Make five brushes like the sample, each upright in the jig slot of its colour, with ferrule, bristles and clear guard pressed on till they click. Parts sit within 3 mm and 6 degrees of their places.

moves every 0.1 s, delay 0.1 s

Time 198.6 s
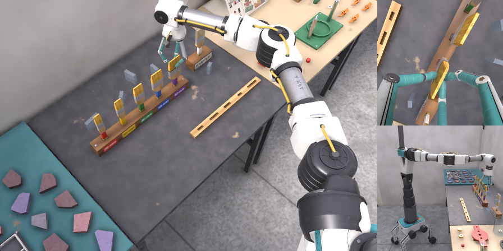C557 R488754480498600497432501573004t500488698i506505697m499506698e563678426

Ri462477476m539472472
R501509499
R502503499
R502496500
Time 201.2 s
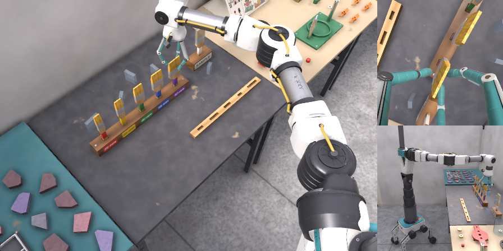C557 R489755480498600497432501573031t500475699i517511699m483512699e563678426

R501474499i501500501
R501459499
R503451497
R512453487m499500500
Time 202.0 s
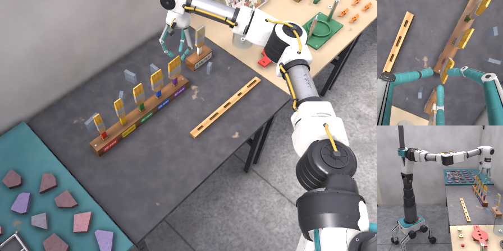C557 R494736475498600497432501573032t500478700i519511700m480512700e573676427

R515498483
R505499493
hold
hold
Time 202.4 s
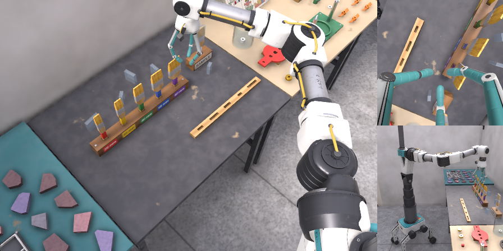C557 R500735468498600497432501573032t500478700i519511700m480512700e582676427

hold
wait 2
R500498499
hold
hold
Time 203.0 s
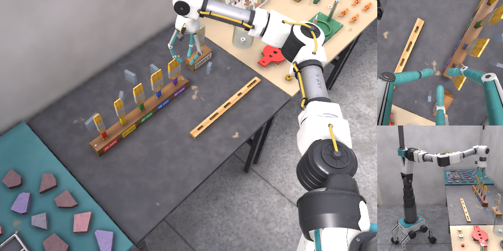C557 R501735468498600497432501573032t500478700i519511700m480512700e582676427

hold
R501499498
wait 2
B503498500
B510490501
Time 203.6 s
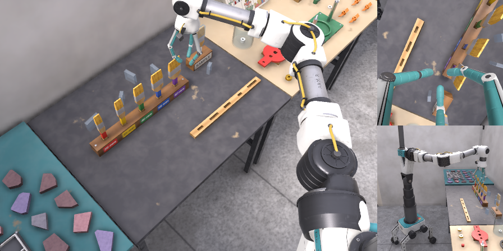C557 R500735468498600497432501573032t500478700i519511700m480512700e582676427

B520479501
B529469502
B536462502
B540458502
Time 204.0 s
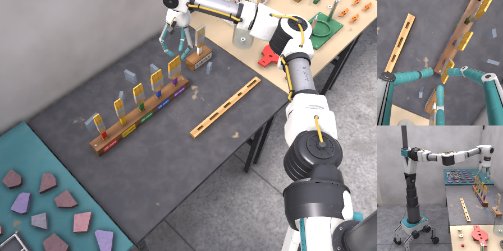C557 R493734475498600497431501573032t500478700i519511700m480512700e574676435

B541458502
B538461503
B533467503
B525476502
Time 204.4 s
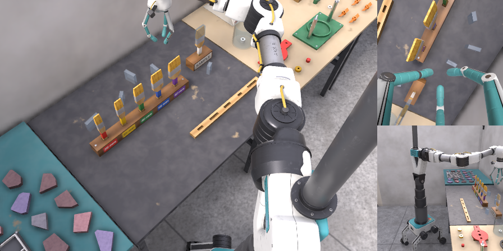C557 R474736498499600496431502572032t500478700i519511700m480512700e558676454

B514487501
hold
hold
hold
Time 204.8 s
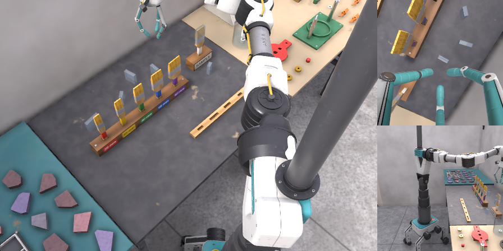C557 R469736503499600497431502572032t500478700i519511700m480512700e552676462

R499499499
hold
hold
hold
